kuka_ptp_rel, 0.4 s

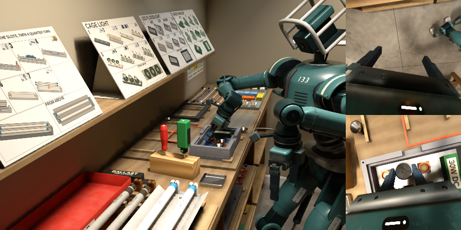R joints 71 48 -84 130 -135 102 107, 419 -204 76, 46 -25 -85, -49 -87 0, 44. L joints 71 80 -56 89 -94 106 -42, 406 517 183, -1 0 -100, -75 -66 0, 110. Torso joints 405. Base. Camera 854 1396 675, -16 -94 -29, -98 18 -2

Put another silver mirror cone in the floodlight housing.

R: PTP_REL {A1 -0.39, A2 -0.25, A3 -0.27, A4 -0.20, A5 -0.54, A6 -0.16, A7 0.19}
R: GRIP(34.2)
